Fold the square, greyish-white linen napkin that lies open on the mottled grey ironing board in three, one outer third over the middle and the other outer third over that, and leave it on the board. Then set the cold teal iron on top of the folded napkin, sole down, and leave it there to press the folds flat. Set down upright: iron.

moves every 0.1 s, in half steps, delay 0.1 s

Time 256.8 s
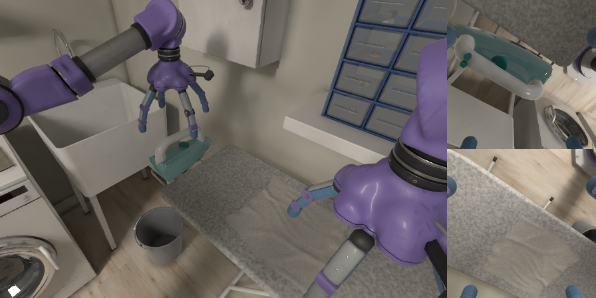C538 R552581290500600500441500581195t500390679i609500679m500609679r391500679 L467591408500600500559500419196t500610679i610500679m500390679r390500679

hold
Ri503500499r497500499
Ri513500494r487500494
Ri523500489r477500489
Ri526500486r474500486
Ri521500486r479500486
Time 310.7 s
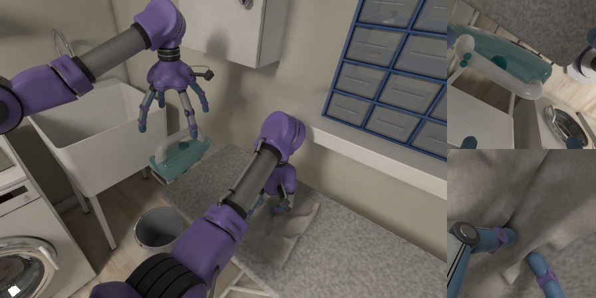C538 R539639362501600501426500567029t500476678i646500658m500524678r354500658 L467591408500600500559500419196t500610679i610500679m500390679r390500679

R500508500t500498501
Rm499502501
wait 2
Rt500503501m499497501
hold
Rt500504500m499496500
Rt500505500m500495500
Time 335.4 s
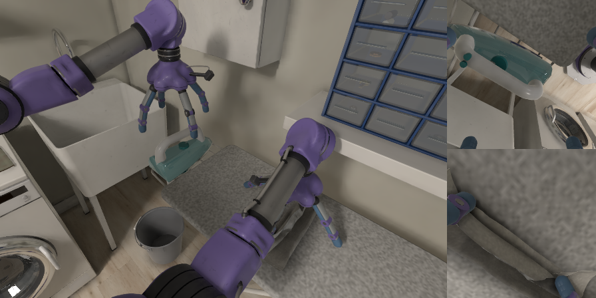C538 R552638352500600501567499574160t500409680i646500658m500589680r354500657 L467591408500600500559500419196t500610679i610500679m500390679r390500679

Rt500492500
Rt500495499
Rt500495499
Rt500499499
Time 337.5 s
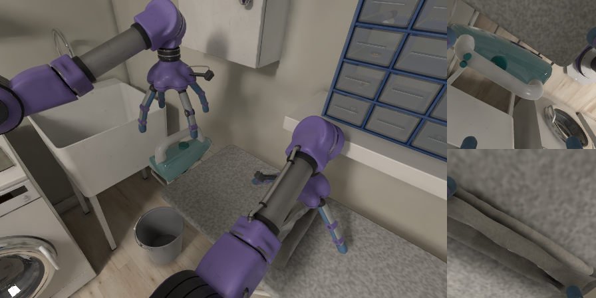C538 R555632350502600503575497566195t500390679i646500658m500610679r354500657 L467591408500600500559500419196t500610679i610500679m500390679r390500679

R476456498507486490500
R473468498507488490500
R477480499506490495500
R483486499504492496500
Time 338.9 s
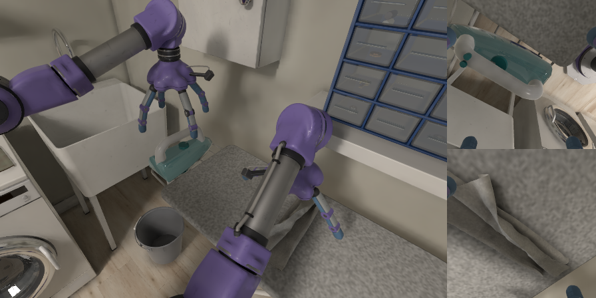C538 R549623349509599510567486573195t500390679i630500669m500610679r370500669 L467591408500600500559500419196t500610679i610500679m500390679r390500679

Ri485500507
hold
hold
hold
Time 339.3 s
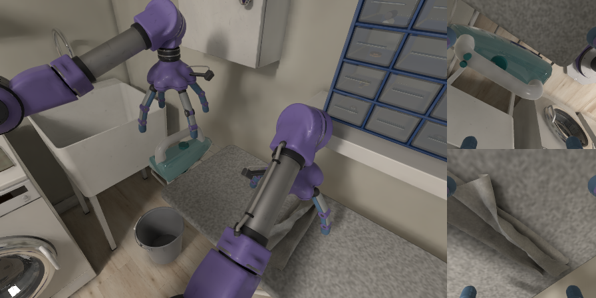C538 R549623349509599510567486573195t500391679i610500679m500610679r390500679 L467591408500600500559500419196t500610679i610500679m500390679r390500679

Ri502500499r498500500
Ri511500495r489500496
Ri521500490r479500490
Ri525500486r477500487
Ri520500487r484500490
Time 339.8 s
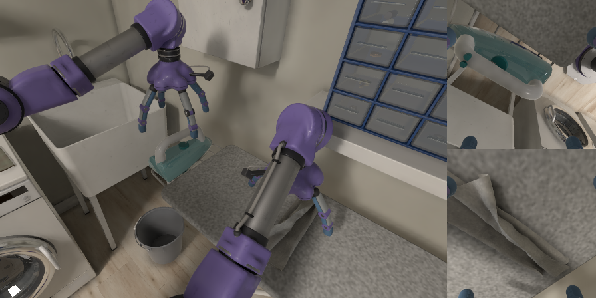C538 R549623349509599510567486573195t500391679i621500674m500610679r379500674 L467591408500600500559500419196t500610679i610500679m500390679r390500679

Ri515500489r484500488
Ri510500492
Rr492500494
hold
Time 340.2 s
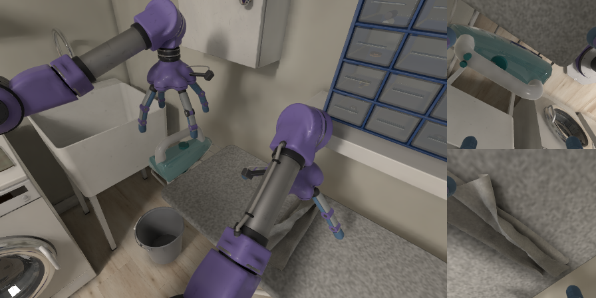C538 R549623349509599510567486573195t500390679i644500660m500610679r357500660 L467591408500600500559500419196t500610679i610500679m500390679r390500679

R501502501t500511500m500487500
R506506503499500501500t500512500
R508510503497502503500t500510500m500489500
R510510502497502503500t500506500m500489500
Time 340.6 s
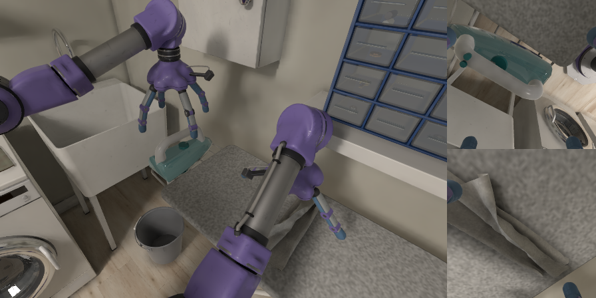C538 R550624350509599509567487573176t500402679i646500657m500598679r356500659 L467591408500600500559500419196t500610679i610500679m500390679r390500679

R510510502497502503500t500505500m500488500
R511510503t500505500m500489500
R510510505497500503500t500507500m500489500
R508510503497502503500t500508500m500488500
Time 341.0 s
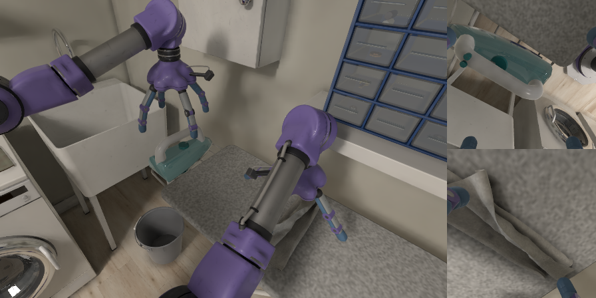C538 R552626350507600507568490573156t500409679i646500657m500585679r356500659 L467591408500600500559500419196t500610679i610500679m500390679r390500679

R508508503497502503500t500508500m500488500
R508508503t500508500m500488500
R508510503499502501500t500508500m500488500
R508510503497502503500t500508500m500488500
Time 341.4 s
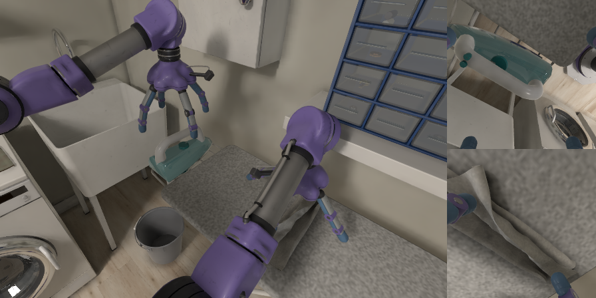C538 R553628351505600505569493572131t500419679i646500657m500570679r356500659 L467591408500600500559500419196t500610679i610500679m500390679r390500679

R508508503t500508500m500488500
R506506503499500501500t500508500m500488500
R504506502t500511500m500488500
R504504502499502501500t500512500m500488500
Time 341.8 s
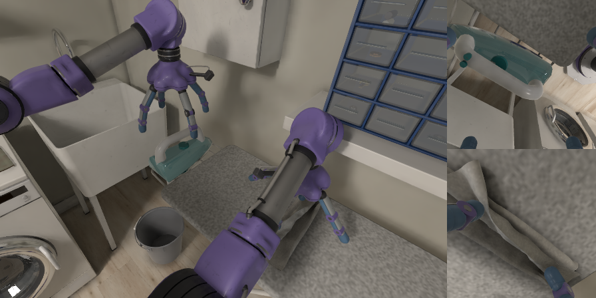C538 R555630351503600503570496572105t500430679i646500657m500555679r356500659 L467591408500600500559500419196t500610679i610500679m500390679r390500679

R504504502t500512500m500495500
R504504502499500501500t500513500m500495500
R504512502499500501500t500513500
R503522500499500501500t500503499m500495499
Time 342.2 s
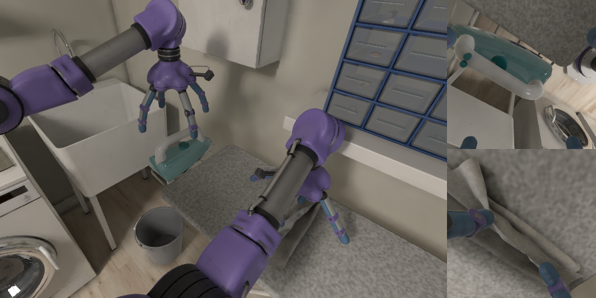C538 R556631352502600502570497571080t500447679i646500657m500547679r356500659 L467591408500600500559500419196t500610679i610500679m500390679r390500679

R500528500499500501500t500509497i496500504m500483495r501500501
R500526500499500501500t500504499i500500501m500496499r499500498
R500520500499500501500t500510498i495500504m500491497r501500501
R500516500t500512497i494500505m500489496r505500504
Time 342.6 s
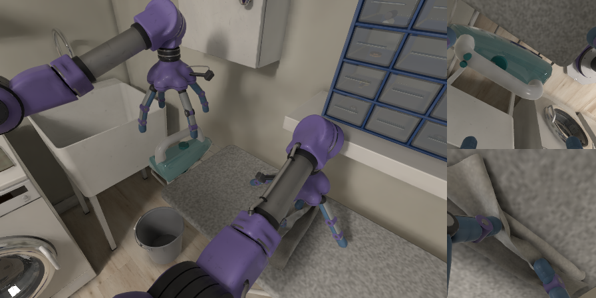C538 R556636352501600501570499571061t500455677i645500659m500536676r357500660 L467591408500600500559500419196t500610679i610500679m500390679r390500679

R500510500t500507498i491500507m500492497r508500506
Rt500502500i494500505m500499500r509500507
Rt500498502i496500503m500504503r508500506
R500500500t500497502i501500499m500505503
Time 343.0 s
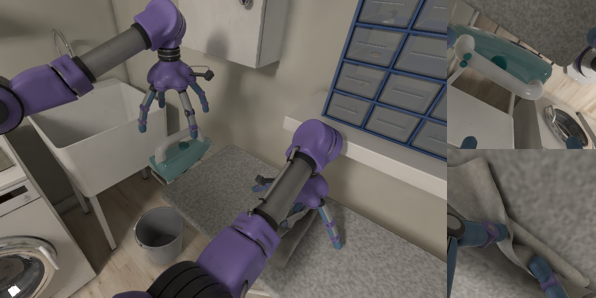C538 R556638352500600501570499571046t500463676i632500669m500529674r366500667 L467591408500600500559500419196t500610679i610500679m500390679r390500679

Ri503500498m500504503r498500499
Rt500499501i505500496m500503502r495500496
Rt500499501i507500494m500503501r493500495
Ri507500494r493500495
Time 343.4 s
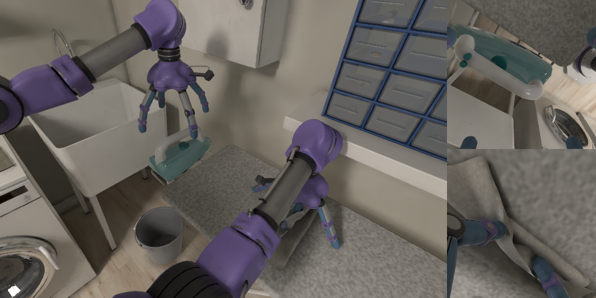C538 R556638352500600501570499571054t500461678i633500668m500535678r367500668 L467591408500600500559500419196t500610679i610500679m500390679r390500679

Ri508500494r492500494
Ri509500493r494500495
Ri508500493r496500496
Ri505500496r497500497
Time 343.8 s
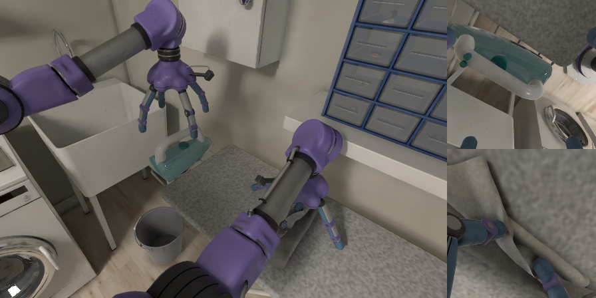C538 R556638352500600501570499571055t500461678i640500663m500536678r360500663 L467591408500600500559500419196t500610679i610500679m500390679r390500679

Ri503500497m500501501
Ri504500496
Rr495500495
hold
Rr494500495
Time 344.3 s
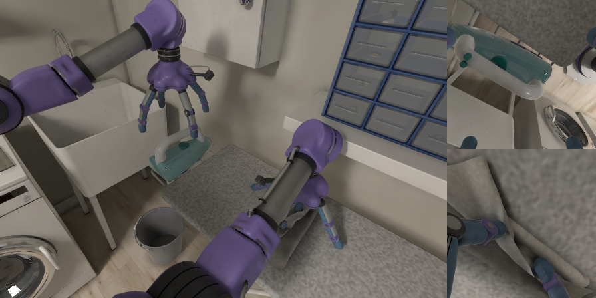C538 R556638352500600501570499571057t500460678i639500664m500537679r361500664 L467591408500600500559500419196t500610679i610500679m500390679r390500679

Ri506500495
hold
hold
hold
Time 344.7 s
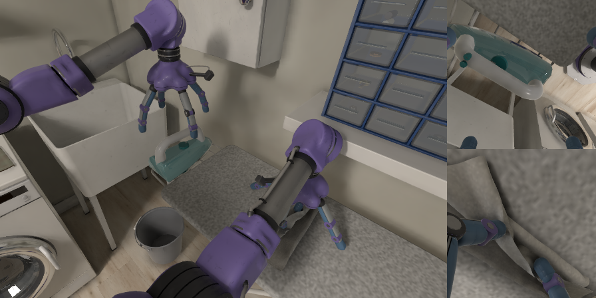C538 R556638352500600501570499571057t500460678i643500661m500537679r356500659 L467591408500600500559500419196t500610679i610500679m500390679r390500679

hold
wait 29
R503500497
R507500493499500501500
R513500488
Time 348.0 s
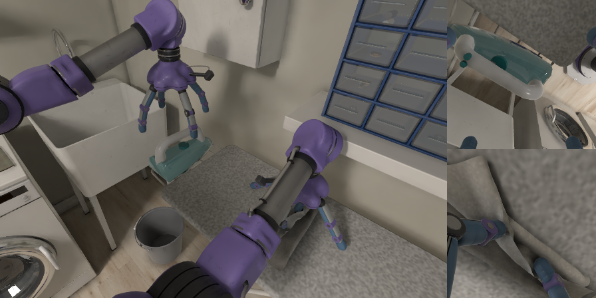C538 R556638351500600501570499571057t500460678i644500659m500537679r356500659 L467591408500600500559500419196t500610679i610500679m500390679r390500679

R515500486
R513500488
R510500490
hold
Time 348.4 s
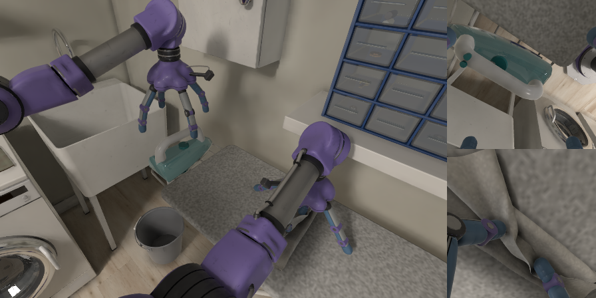C538 R559638349500600500570500571057t500460678i644500659m500537679r356500659 L467591408500600500559500419196t500610679i610500679m500390679r390500679

R501500499
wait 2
R504500496
R509500492
R513500488
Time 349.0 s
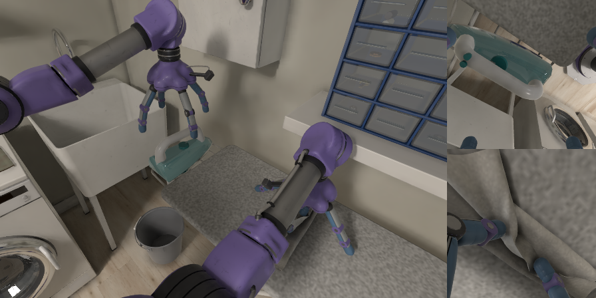C538 R560638348500600500570500571057t500460678i644500659m500537679r356500659 L467591408500600500559500419196t500610679i610500679m500390679r390500679

R515500486499502499500
R515500486
R515500486
R513500488
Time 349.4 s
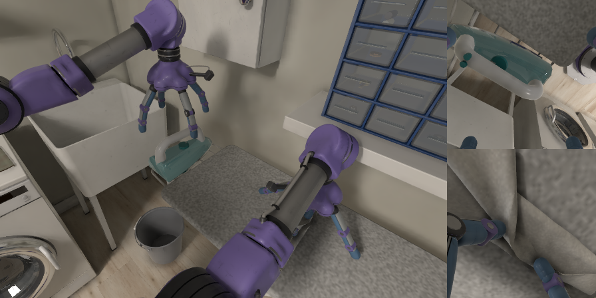C538 R563638346500600500571500571057t500460678i644500659m500537679r356500659 L467591408500600500559500419196t500610679i610500679m500390679r390500679

R510500490
hold
hold
hold
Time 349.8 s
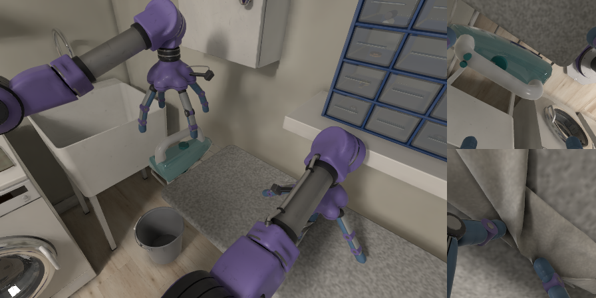C538 R565638344500600500571500571057t500460678i644500659m500537679r356500659 L467591408500600500559500419196t500610679i610500679m500390679r390500679

hold
hold
hold
R500492500t500501500m500497499
R500480500501498499500t500509497i499500501m500486494r502500501
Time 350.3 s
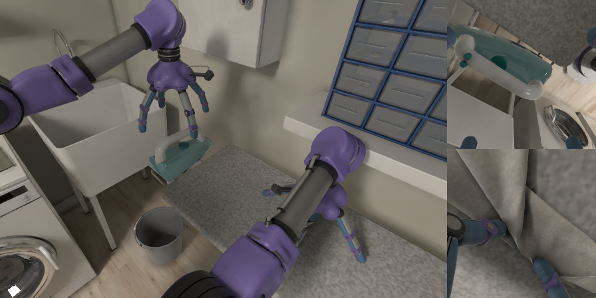C538 R565638344500600500571500571057t500460678i644500659m500537679r356500659 L467591408500600500559500419196t500610679i610500679m500390679r390500679

R500470503t500517493i495500504m500475488r505500504
R496468504503496500500t500522490i492500507m500470484r508500506
R484474515i492500507r508500506
R480488519500496500500t500495507i507500494m500510511r494500495
